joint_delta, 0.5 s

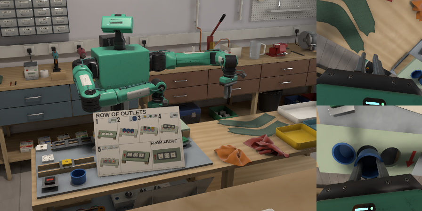R joints 84 9 -86 103 84 -95 83, 464 79 109, 1 -1 -100, 19 -98 1, 38. L joints 92 78 -79 103 -87 101 -138, 516 501 212, 1 -1 -100, 30 -95 1, 20. Torso joints 598. Base. Camera 2071 -631 942, -84 37 -39, 41 91 0

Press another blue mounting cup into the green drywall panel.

R496496499489495506493503 B500500500
